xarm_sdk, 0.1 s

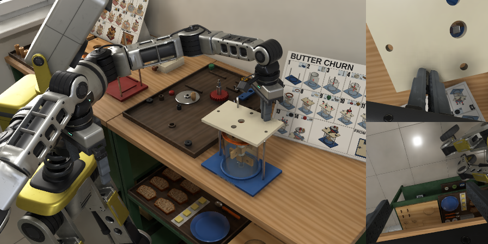R 250 -198 332, 0 0 -100, -91 41 0, 110. L 558 266 212, 1 -1 -100, -63 78 -1, 5. Base. Camera 756 -806 970, -33 75 -58, 93 35 -7
right.set_servo_cartesian([249.7, -198.2, 331.6, 180.0, -0.2, -114.1])
right.set_gripper_position(850)
left.set_servo_cartesian([558.1, 265.6, 212.5, -179.4, 0.3, -141.1])
left.set_gripper_position(42)
base.move(0.0, 0.0, 0.0)

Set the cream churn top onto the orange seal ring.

right.set_servo_cartesian([249.5, -198.4, 331.6, 180.0, -0.2, -114.1])
left.set_servo_cartesian([558.0, 266.0, 210.1, -179.5, -0.1, -141.0])
left.set_gripper_position(0)
